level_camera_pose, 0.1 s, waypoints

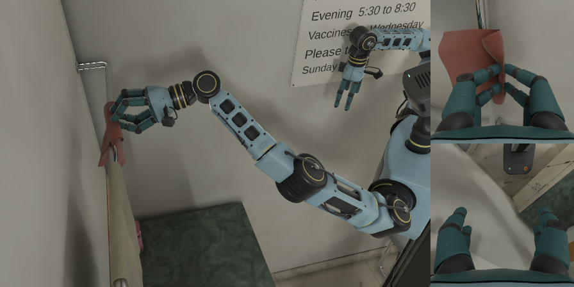R 480 730 1127, 0 100 0, -51 0 -86, 112, tips 19 -66 131, 19 66 131, -19 66 131, -19 -66 131. L -226 508 695, -95 21 -24, -20 -98 -6, 1, tips 19 9 128, 19 -8 128, -19 -7 128, -19 9 129. Camera 2161, 0 65 76, 100 0 0
R620683532500600500449500414112t500500500i500500500m500500500r500500500 L443627424405521476480402494001t500500500i500500500m500500500r500500500

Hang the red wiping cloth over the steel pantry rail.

L443626424405520476480402495044t500521503i500478503m500476503r500522502
